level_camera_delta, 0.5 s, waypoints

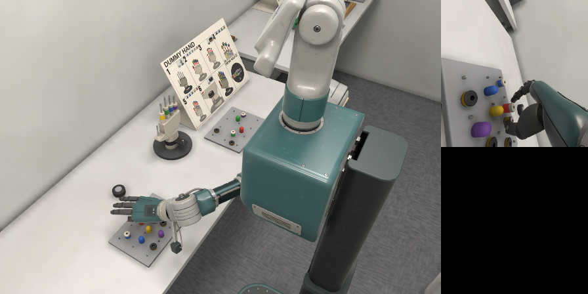R -243 1009 679, -25 83 50, -97 -22 -10, 70, tips 15 23 124, 21 76 126, 4 140 114, -16 134 108, -35 118 92. Base. Camera 1809, 0 71 70, 100 0 0

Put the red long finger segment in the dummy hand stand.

R500500498500500500496t501505499i501497500m500500500r500500500l500500500 B500500500
